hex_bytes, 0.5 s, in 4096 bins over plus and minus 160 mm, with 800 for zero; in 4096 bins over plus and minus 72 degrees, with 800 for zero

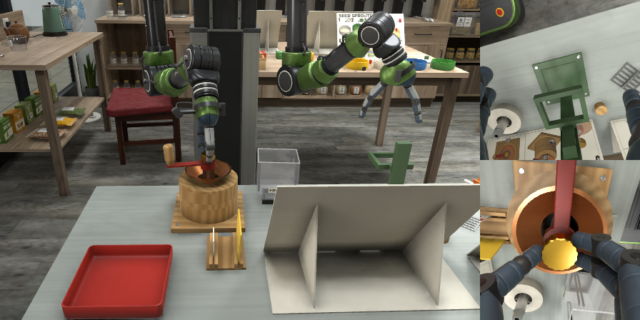R -76 436 958, 0 100 0, -21 0 98, 27, tips 0 -24 145, 12 20 146, -12 20 146. L 423 366 1080, 0 100 0, 95 0 -30, 126, tips 0 75 145, 12 -74 147, -12 -74 147. Base. Camera 1356, 1 43 90, 100 -1 0

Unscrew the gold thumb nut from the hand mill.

800800800800800800AC180076281180089980D80089980D8047FF7FF800800800000800800800800800800800800800800800800
